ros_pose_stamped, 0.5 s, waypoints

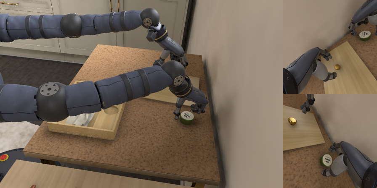R 795 -144 37, 0 0 -100, 95 32 0, 73, tips 15 3 124, 24 91 125, 7 91 126, -10 40 66, -22 39 60. L 783 61 87, 0 0 -100, -96 28 0, 52, tips 15 -14 125, 24 -81 125, 6 -81 125, -10 -41 66, -21 -39 60. Base. Camera 529 -694 557, 14 78 -61, 99 -14 5
right_pose: {position: {x: 0.7954, y: -0.1436, z: 0.0367}, orientation: {x: 0.581, y: 0.814, z: -0.001, w: 0.001}}
right_gripper: {position: 0.0728}
right_thumb: {thumb_x: 0.0154, thumb_y: 0.0032, thumb_z: 0.1243}
right_index: {index_x: 0.0235, index_y: 0.0909, index_z: 0.1253}
right_middle: {middle_x: 0.0068, middle_y: 0.0911, middle_z: 0.1256}
right_ring: {ring_x: -0.0098, ring_y: 0.0402, ring_z: 0.0659}
right_little: {little_x: -0.0216, little_y: 0.0392, little_z: 0.0596}
left_pose: {position: {x: 0.7825, y: 0.0614, z: 0.0873}, orientation: {x: 0.600, y: -0.800, z: 0.001, w: 0.001}}
left_gripper: {position: 0.0517}
left_thumb: {thumb_x: 0.0149, thumb_y: -0.0138, thumb_z: 0.1247}
left_index: {index_x: 0.0236, index_y: -0.0805, index_z: 0.1253}
left_middle: {middle_x: 0.0062, middle_y: -0.0805, middle_z: 0.1252}
left_ring: {ring_x: -0.0100, ring_y: -0.0405, ring_z: 0.0661}
left_little: {little_x: -0.0214, little_y: -0.0394, little_z: 0.0597}
base: {forward: 0.0000, left: 0.0000, turn_left: 0.000}

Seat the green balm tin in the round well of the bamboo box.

right_pose: {position: {x: 0.7954, y: -0.1438, z: 0.0272}, orientation: {x: 0.581, y: 0.814, z: -0.001, w: 0.001}}
right_gripper: {position: 0.0730}
right_thumb: {thumb_x: 0.0153, thumb_y: 0.0033, thumb_z: 0.1243}
right_index: {index_x: 0.0236, index_y: 0.0905, index_z: 0.1254}
right_middle: {middle_x: 0.0064, middle_y: 0.0913, middle_z: 0.1256}
right_ring: {ring_x: -0.0098, ring_y: 0.0402, ring_z: 0.0654}
right_little: {little_x: -0.0214, little_y: 0.0391, little_z: 0.0596}
left_pose: {position: {x: 0.7824, y: 0.0615, z: 0.0874}, orientation: {x: 0.600, y: -0.800, z: 0.001, w: 0.001}}
left_thumb: {thumb_x: 0.0149, thumb_y: -0.0136, thumb_z: 0.1247}
left_index: {index_x: 0.0236, index_y: -0.0809, index_z: 0.1256}
left_middle: {middle_x: 0.0063, middle_y: -0.0807, middle_z: 0.1252}
left_ring: {ring_x: -0.0100, ring_y: -0.0408, ring_z: 0.0661}
left_little: {little_x: -0.0211, little_y: -0.0394, little_z: 0.0602}
base: {forward: 0.0002, left: 0.0000, turn_left: 0.000}
